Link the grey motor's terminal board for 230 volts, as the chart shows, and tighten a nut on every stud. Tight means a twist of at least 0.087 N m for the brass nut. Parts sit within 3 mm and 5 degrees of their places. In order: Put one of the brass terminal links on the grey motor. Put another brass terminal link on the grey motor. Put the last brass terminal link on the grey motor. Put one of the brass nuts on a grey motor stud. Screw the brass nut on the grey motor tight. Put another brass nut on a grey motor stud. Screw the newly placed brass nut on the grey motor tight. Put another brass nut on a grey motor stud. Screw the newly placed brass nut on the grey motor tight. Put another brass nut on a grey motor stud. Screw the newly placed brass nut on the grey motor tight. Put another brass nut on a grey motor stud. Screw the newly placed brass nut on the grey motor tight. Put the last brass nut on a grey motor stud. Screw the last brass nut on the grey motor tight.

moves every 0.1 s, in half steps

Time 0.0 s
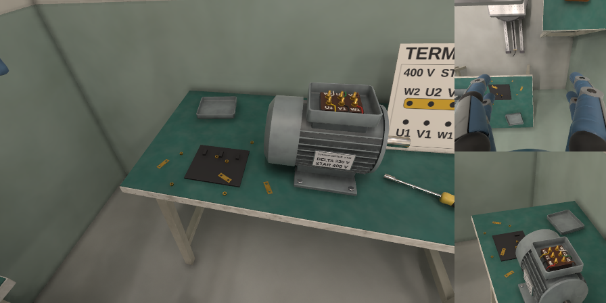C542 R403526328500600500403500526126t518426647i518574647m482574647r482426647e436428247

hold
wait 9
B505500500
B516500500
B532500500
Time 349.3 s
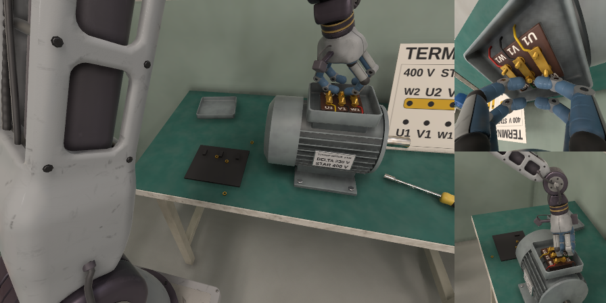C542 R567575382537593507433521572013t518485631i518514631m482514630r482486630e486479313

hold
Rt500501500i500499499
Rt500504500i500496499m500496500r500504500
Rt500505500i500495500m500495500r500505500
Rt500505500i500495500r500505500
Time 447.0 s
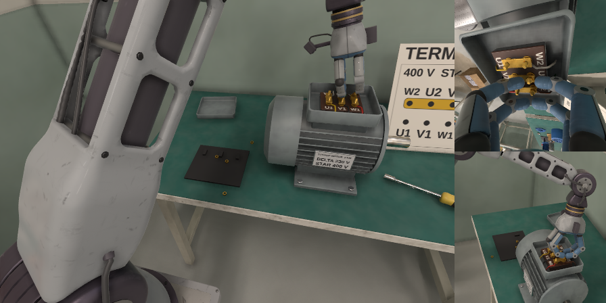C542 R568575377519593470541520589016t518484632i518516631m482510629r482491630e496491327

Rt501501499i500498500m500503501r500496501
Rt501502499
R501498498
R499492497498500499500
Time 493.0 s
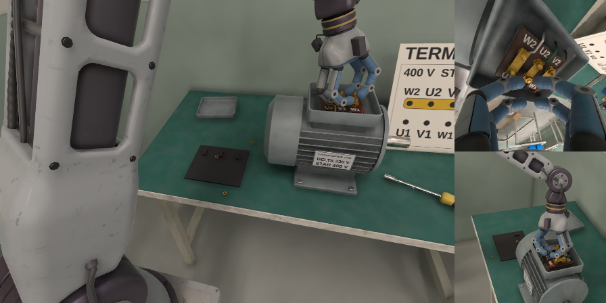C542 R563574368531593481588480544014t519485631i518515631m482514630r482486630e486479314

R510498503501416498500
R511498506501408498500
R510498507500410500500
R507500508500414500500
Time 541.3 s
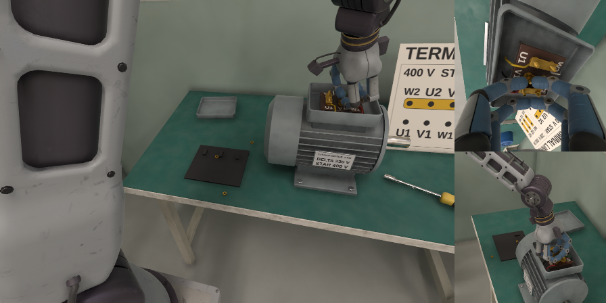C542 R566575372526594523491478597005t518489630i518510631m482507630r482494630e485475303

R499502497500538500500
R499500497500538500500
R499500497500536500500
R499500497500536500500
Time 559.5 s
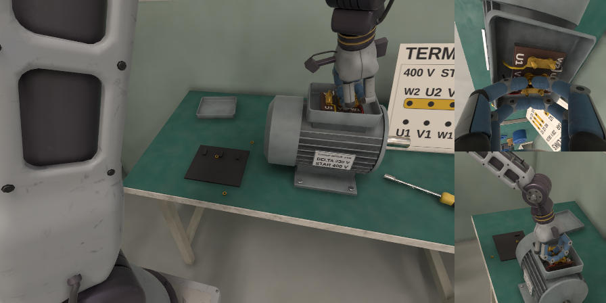C542 R566575371529594519506478597005t518489630i518510631m482506630r482494630e484475303

R499502497500538500500
R497502496500538500500
R497502496500536500500
R497500496500536500500
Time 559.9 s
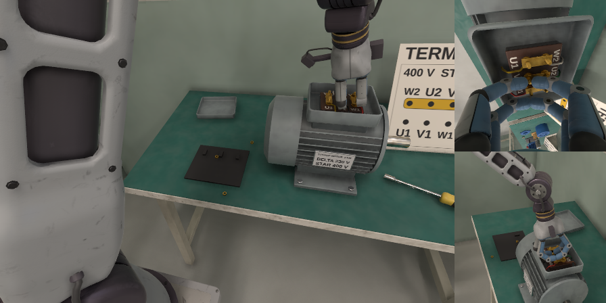C542 R566575370533594511532478592005t518490630i518510631m482506630r482494630e483475305

R497500496500538500500
R496500498500538500500
R496500498500536500500t500503499i500494497
R496500498500536500500t500504498i500493496
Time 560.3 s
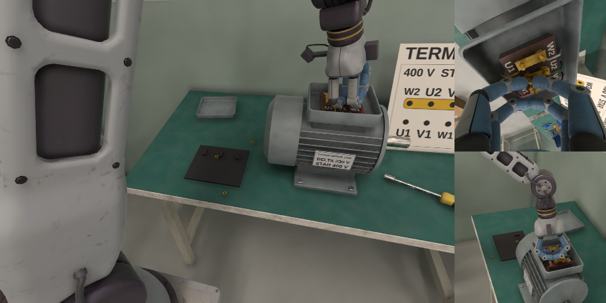C542 R565575369534594502556478580005t518489631i518510631m482506630r482494630e483476307

R496500498500538500500
R496500498500538500500
R496500498500536500500
R496500498499536502500
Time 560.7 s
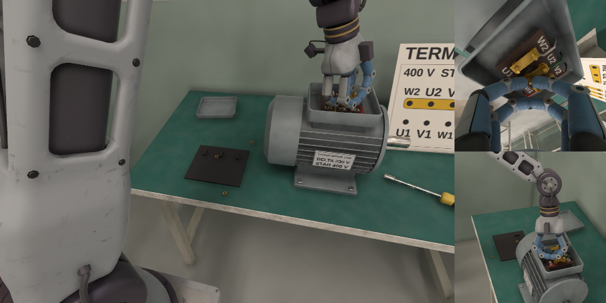C542 R564575368533594492576478561005t518489631i518510631m482506630r482494630e484477310

R496500498499538502500
R496500498500538500500i500494496
R496500500500536500500t500503499i500495497m500498499r500502499
R496500500500534500500t500504498i500494496m500497498r500503498
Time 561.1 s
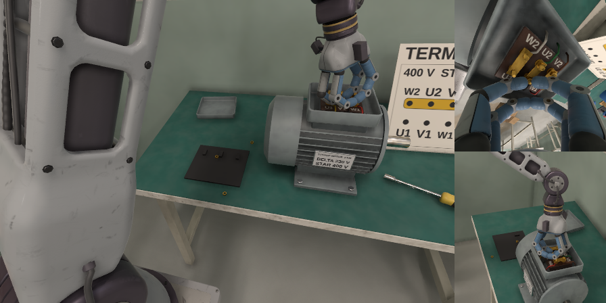C542 R563575367529594483590479538005t518489631i518510631m482506630r482494630e486479313

R496500500500528500500t500503499m500498499r500502499
R497500501500518500500t500504498m500497498r500503498
R500500500500508500500t500502499i500496497m500499499r500501499
hold
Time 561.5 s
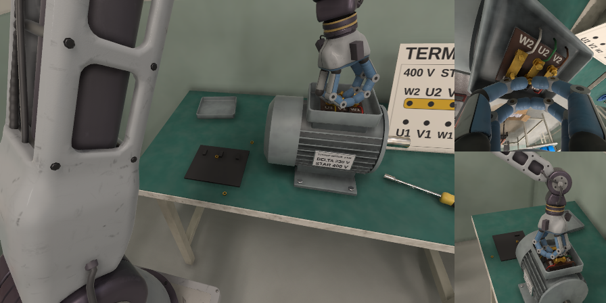C542 R563575367527594480594479528005t518489631i518510631m482507630r482493630e487480315

hold
Ri500497499m500499500r500501500
Rt500501500i500499500
Rt500499500i500501500m500501500r500499500
hold
R500502500t500498500i500502500m500501500r500499500
Rt500498500i500502500m500502500r500498500
Rt500497500i500504500m500503500r500497500
Rt500497500i500503500m500504500r500496500
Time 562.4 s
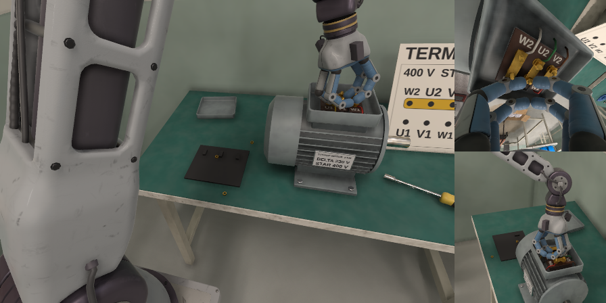C542 R563575367527594480594479528010t518487631i518512631m482509630r482491630e487480315

Rt500499500m500504500r500496500
hold
R500498500500498500500
R500494500500492500500
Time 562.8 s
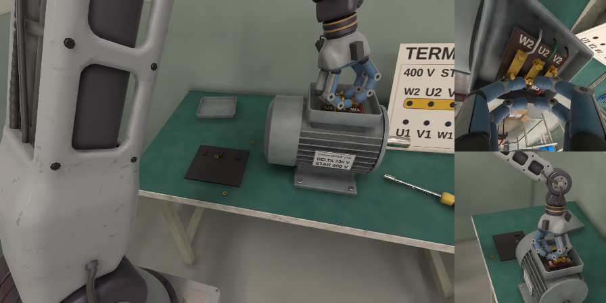C542 R563575367527594480593479529013t518486631i518514631m482513630r482487630e487480315

R502492501500476500500
R506496501500452500500m500501501r500499501
R510498503500430500500
R511500506501416498500
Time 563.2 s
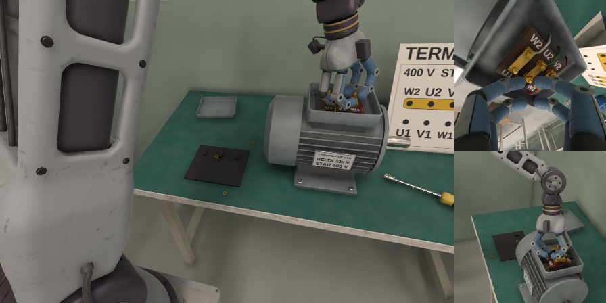C542 R564574368532594490579479557013t518486631i518514631m482513630r482487630e485478311

R510500507501410498500t500501500i500499499
R507500508500410500500
R505500507500414500500
R502500508501418498500
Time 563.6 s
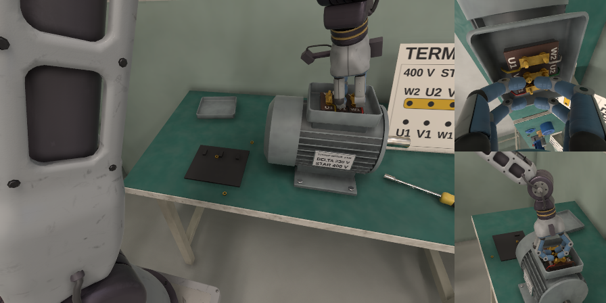C542 R566574370532594512528479594011t518486631i518514630m482514631r482486631e483475305

R502500508501422498500
R502500510495418497500
R501500512487410495500
R497498514483412493500
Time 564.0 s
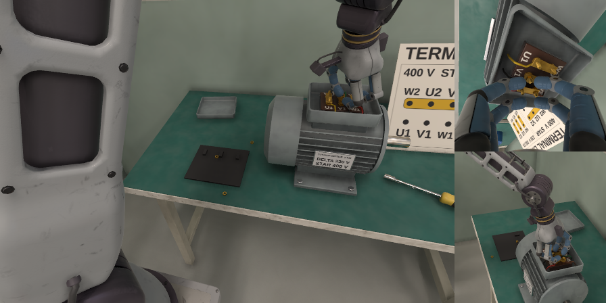C542 R565574373522594525468483593011t518487631i518514630m482514631r482486631e485475303

R496500512484422491500
R495504509489442494500
R495508504495466497500
R498506504498484499500
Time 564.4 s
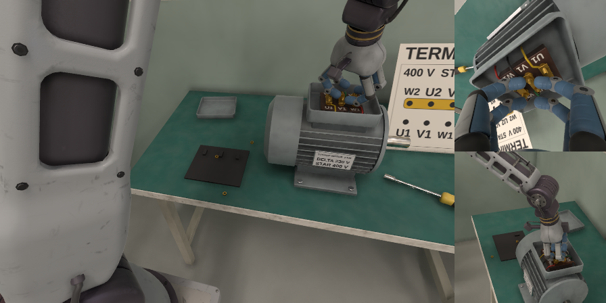C542 R564575375515596525431492572011t518487631i518514630m482514631r482486631e488477305

hold
hold
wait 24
Rt500503500i500497500m500497500r500503500
R501500498t500505500i500495500m500495500r500505500
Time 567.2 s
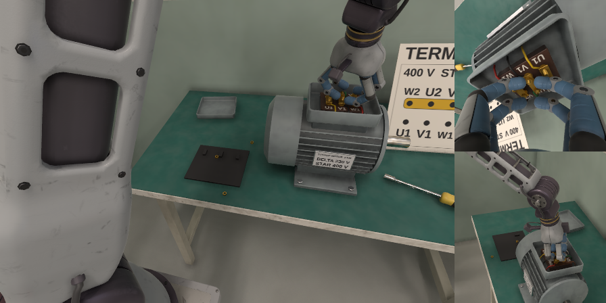C542 R564575375514596525429492570010t518487631i518513630m482513631r482487631e488477305

Rm500495500r500505500
Rt500499499i500495500m500495500r500505500
Ri500499500m500495500r500505500
Rt500501499i500498499m500499499r500501499
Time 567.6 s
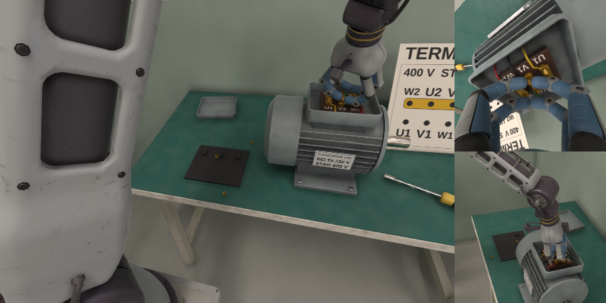C542 R564575375514596525429492570005t518488631i518509631m482507631r482493631e488477305

Rt500504498i500496497m500497497r500503497
Rt500505498i500495497m500496496r500504496
R502500501i500494497
hold
Rm500497499r500503499
Ri500494497
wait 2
R500500500501504498500
R501500498500512500500
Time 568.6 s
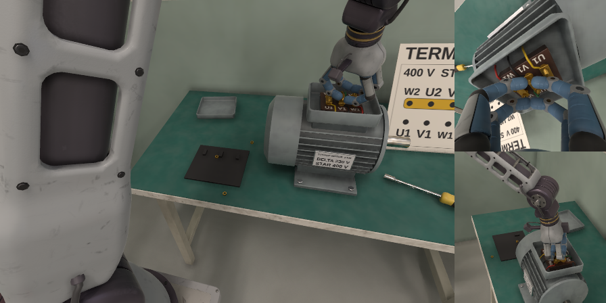C542 R564575375515596525431492572005t518489630i518510631m482506629r482494629e488477305

R504502497502522501500
R505502496505530503500
R505502496507534504500
R505502496508536506500
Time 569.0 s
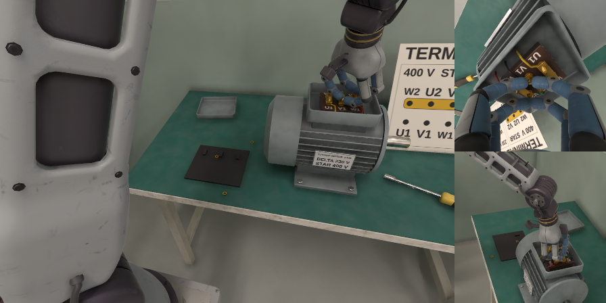C542 R565575374518595525449488585005t518489630i518510631m482506629r482494629e487476304

R503502495509536505500
R503500495510536503500
R501500494510534503500
R501500494507534504500
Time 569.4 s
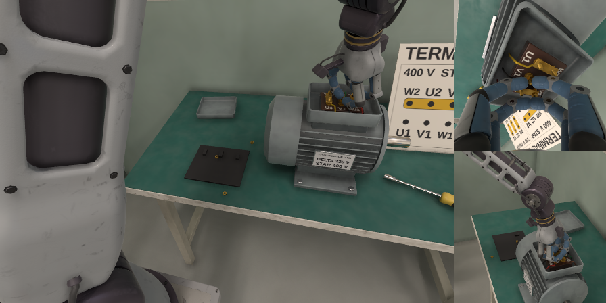C542 R566575373522594526473480594004t518490630i518510631m482506629r482494629e486475303

R500500496505536503500t500503499m500498499r500502499
R500500496504536500500m500497498r500503498
R500500496503536499500t500502500i500495497m500499500r500501500
R500500496500538500500
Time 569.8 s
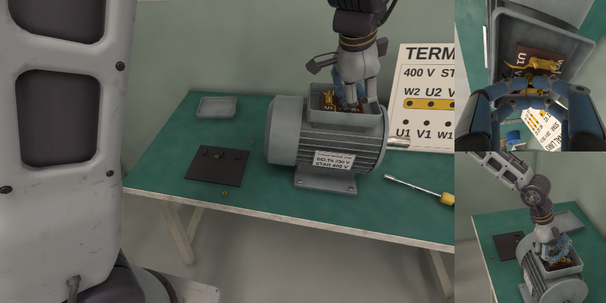C542 R566575372528594522499478597005t518490630i518510632m482506630r482493630e484475303

R500500496499538502500t500501500
R500500496499536502500
R500500496500536500500
R499500497500538500500
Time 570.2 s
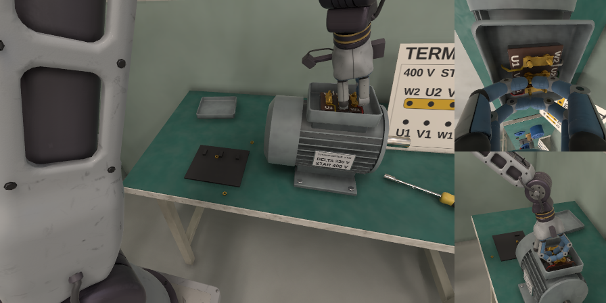C542 R566575370532594513526478594005t518489631i518510631m482507630r482493630e483475304

R497502496500538500500
R497502496500536500500
R497502496500536500500
R496502498500536500500
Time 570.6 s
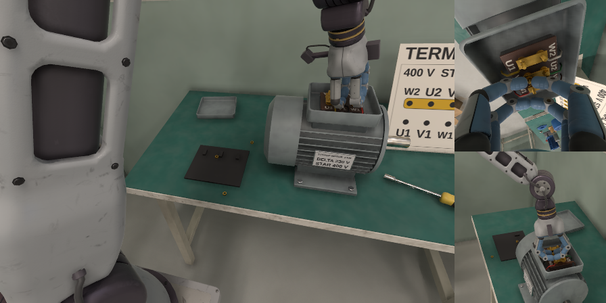C542 R565575369534594504551478583005t518489631i518510631m482507630r482493630e483475306

R496502498500536500500
R496502498500538500500t500503499i500495497m500498499r500502499
R495502497499538502500m500497498r500503498
R494500499499536502500t500504498i500494496
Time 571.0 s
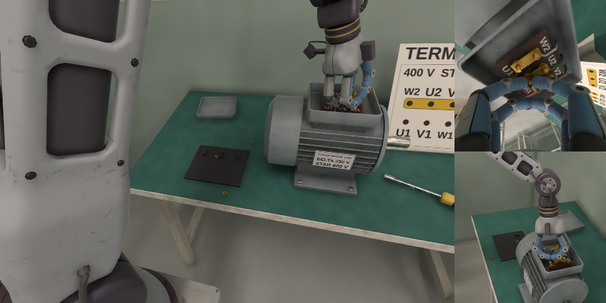C542 R564575368533594494572479566005t518489631i518510631m482506630r482493630e484477309

R494500499500536500500
R496502500500536500500m500497498r500503498
R496502498500536500500
R496502500500536500500
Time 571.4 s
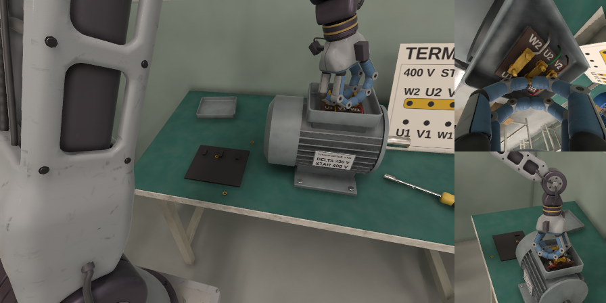C542 R563575368531594485587479545004t518489631i518510631m482506629r482494629e485478312

R496502500500534500500
R497502501500528500500i500494497
R499502502500520500500i500494496
hold
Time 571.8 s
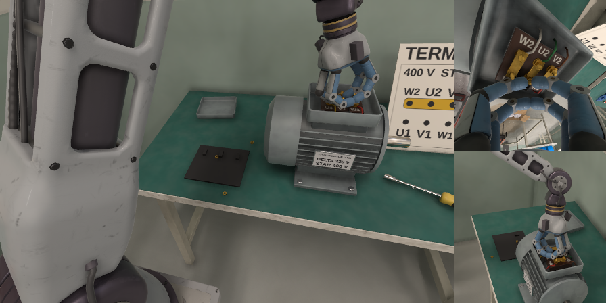C542 R563575367527594480594479528005t518489631i518510631m482506629r482494629e487480315

hold
R500500500
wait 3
Ri500494497
Rt500502499i500497498m500499499r500501499
Rt500499500i500501500m500501500r500499500
hold
Rm500501500r500499500
Rt500498500i500502500m500501500r500499500
Rt500497500i500503500m500505501r500495501
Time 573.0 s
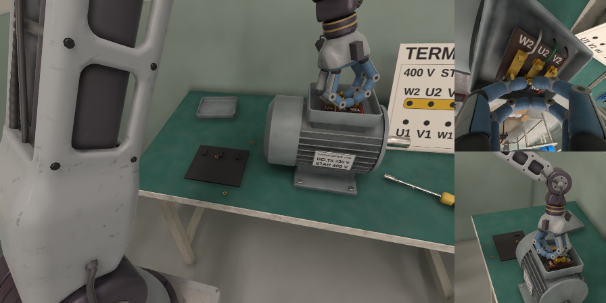C542 R563575367527594480594479528008t518488631i518511631m482508630r482492630e487480315

Rt500498500m500506501r500495501
Rr500495501
hold
hold
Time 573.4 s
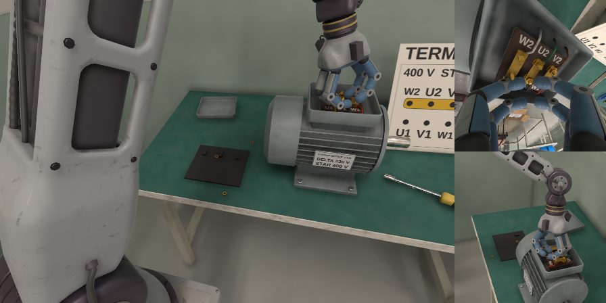C542 R563575367527594480594479528011t518486631i518513631m482513631r482487631e487480315

R500496500501506503500
R498490499502512505500
R496492498503532511500
R494498499508558518500
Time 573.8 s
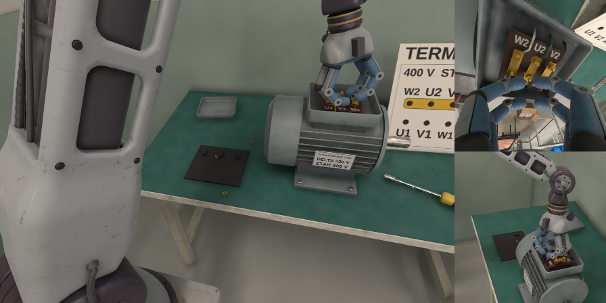C542 R562574367518596478598484511011t518486631i518513631m482514631r482486631e488481315

R493504501515580522500
R490502502519594524500
R492502502523594521500
R492502502523584517500
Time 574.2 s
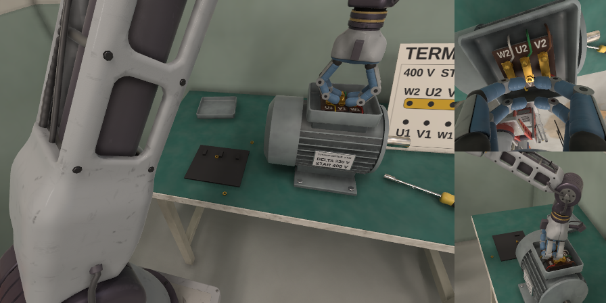C542 R559574368491599491584502446011t518486631i518513631m482514631r482486631e496485315

R492506502518560509500
R496512503511532506500
R500510500505514503500
R501504498
